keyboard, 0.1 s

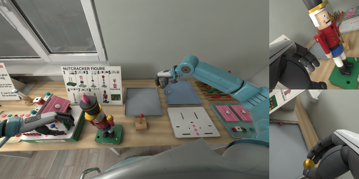R 173 429 419, 1 100 -5, -61 5 79, 18, tips 15 30 124, 24 63 125, 6 63 125. L -312 421 144, 36 93 0, -66 26 -71, 36, tips 15 -22 124, 24 -72 125, 6 -72 126. Base. Head -16 48. Camera 624, 0 74 67, 100 0 0

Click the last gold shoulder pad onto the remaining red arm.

R> a20 r7 s8 q6 x15
